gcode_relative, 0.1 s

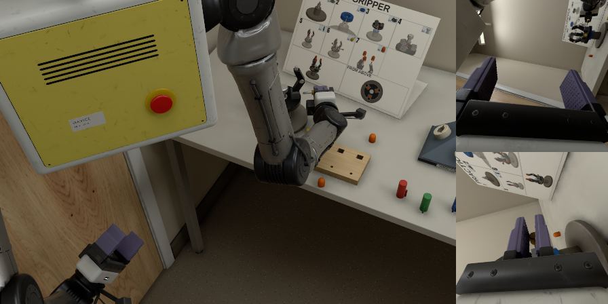R 336 -544 101, 94 -30 -18, -17 6 -98, 13. L -28 69 208, 38 -84 37, 37 -23 -90, 94. Base. Camera -683 -27 1100, 66 -15 -73, -31 -95 -9

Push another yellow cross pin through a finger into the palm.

T1 G91 G1 X1.3 Y2.5 Z-0.1 A-0.5 B-0.1 C0.0 S0.0
